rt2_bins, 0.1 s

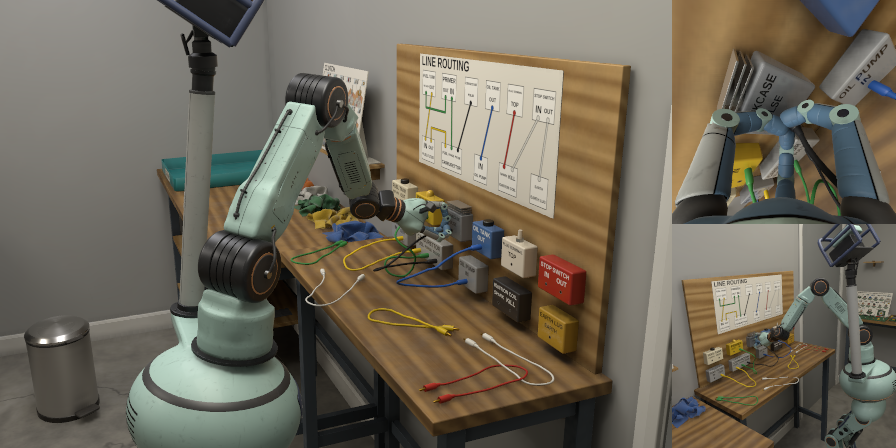R 575 282 160, 91 -3 -41, -41 1 -91, 1, tips 0 -3 125, 10 -1 128, -8 9 130. Base. Camera -281 -1251 714, 32 90 -29, 94 -35 -2

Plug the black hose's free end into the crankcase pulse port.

0 128 128 128 128 128 128 247 128 130 128 127 127 128 129 127 127 128 128 128
